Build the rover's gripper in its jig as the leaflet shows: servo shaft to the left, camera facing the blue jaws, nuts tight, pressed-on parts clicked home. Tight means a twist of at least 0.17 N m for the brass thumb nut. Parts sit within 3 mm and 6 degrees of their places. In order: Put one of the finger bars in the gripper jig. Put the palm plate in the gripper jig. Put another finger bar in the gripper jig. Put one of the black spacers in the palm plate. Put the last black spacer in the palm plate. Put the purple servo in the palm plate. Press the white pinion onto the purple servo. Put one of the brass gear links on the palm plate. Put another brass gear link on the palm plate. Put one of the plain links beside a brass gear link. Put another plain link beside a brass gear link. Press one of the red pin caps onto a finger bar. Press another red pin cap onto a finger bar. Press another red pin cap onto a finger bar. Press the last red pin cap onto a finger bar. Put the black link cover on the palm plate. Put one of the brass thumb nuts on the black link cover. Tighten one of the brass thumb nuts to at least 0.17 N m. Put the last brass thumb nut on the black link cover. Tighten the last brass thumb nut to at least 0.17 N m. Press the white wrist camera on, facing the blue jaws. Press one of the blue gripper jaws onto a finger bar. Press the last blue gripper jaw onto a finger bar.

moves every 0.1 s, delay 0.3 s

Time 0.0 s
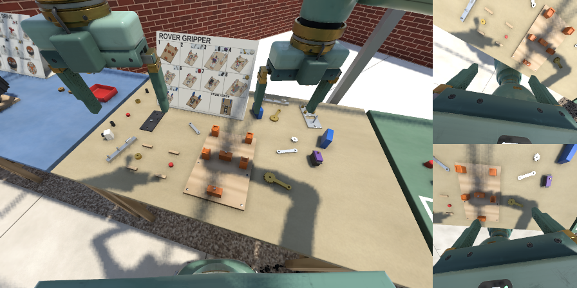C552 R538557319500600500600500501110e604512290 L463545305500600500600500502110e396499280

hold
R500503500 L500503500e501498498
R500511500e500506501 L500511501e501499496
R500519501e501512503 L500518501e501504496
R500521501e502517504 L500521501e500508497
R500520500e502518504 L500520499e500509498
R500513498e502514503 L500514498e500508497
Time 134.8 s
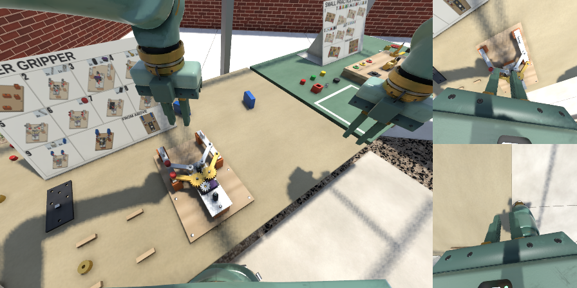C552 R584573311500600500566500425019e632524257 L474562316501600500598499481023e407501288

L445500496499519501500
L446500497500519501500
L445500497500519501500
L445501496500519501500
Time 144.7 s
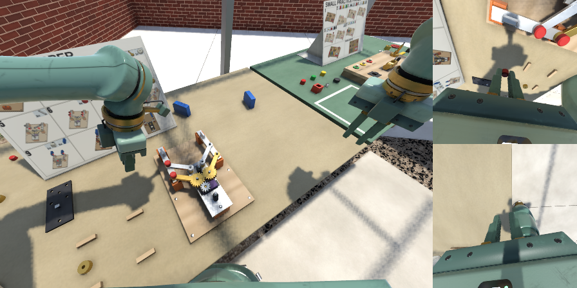C552 R584573311500600500566500425019e632524257 L449584300471594480558500418014e396526291

L554497513501486498500e546500515
L553498513501487498500e544499511
L550498513501488499500e544505509
L546498512501489499500
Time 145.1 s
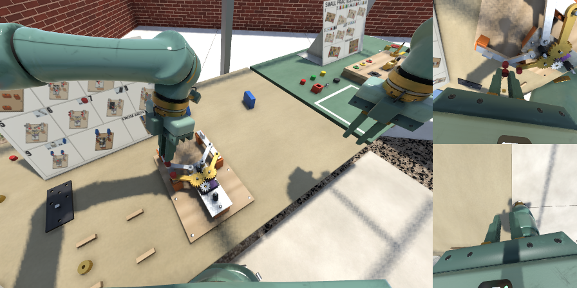C552 R584573311500600500566500425019e632524257 L472582306475594475573501432014e416523300

L540501509500490498500
L528507506500493498500
L514514503
L505514501501499499500
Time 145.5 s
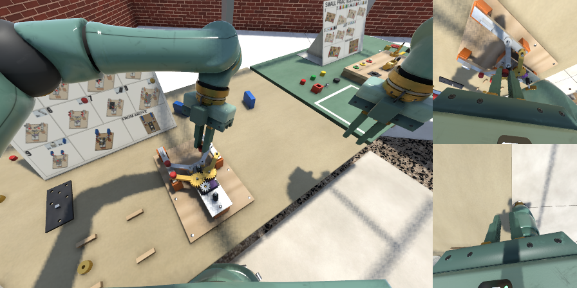C552 R584573311500600500566500425019e632524257 L493581311480594471584501446014e436523304

L501507500
hold
hold
hold
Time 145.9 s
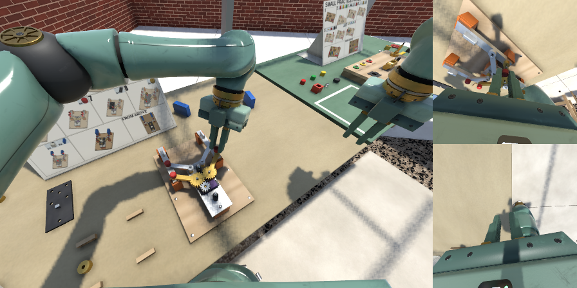C552 R584573311500600500566500425019e632524257 L501586313483594470588500452014e443526304

L501501500
L501502500
L501503500
L500505500
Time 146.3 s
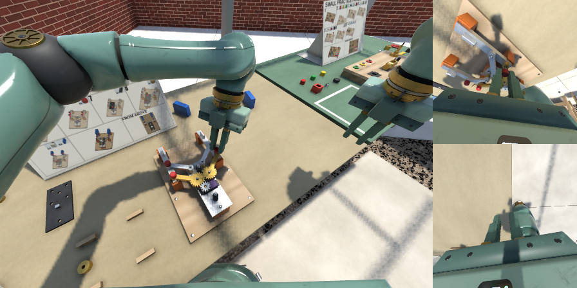C552 R584573311500600500566500425019e632524257 L501586313484594470588500452014e443527304

L500506499
L500506499
L500504500
hold
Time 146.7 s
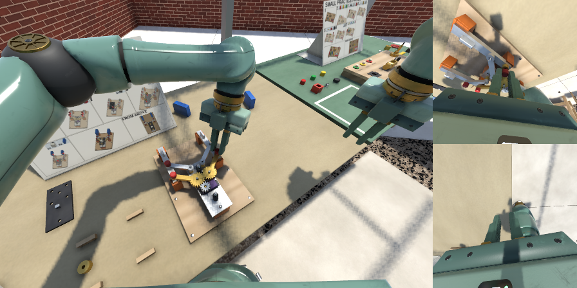C552 R584573311500600500566500425019e632524257 L501588313483594470588500452014e443528304

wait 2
L500503500
L499505500
L499507500
L500508500
hold
